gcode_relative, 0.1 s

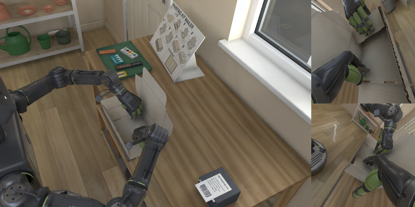R 506 -108 855, -1 1 -100, -1 100 1, 96, tips 15 -12 123, 22 106 124, 4 106 126, -12 107 122, -28 103 103. L 562 91 827, 20 0 -98, -41 91 -8, 0, tips 15 -35 122, 21 -48 125, 4 -46 124, -13 -45 120, -25 -51 109. Base. Camera 215 -768 1843, 34 62 -71, 89 -46 2

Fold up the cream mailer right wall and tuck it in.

T1 G91 G1 X0.4 Y2.1 Z-5.0
T2 M100 (middle) -0.3 1.0 0.2
T2 M100 (little) -2.0 -0.3 0.3
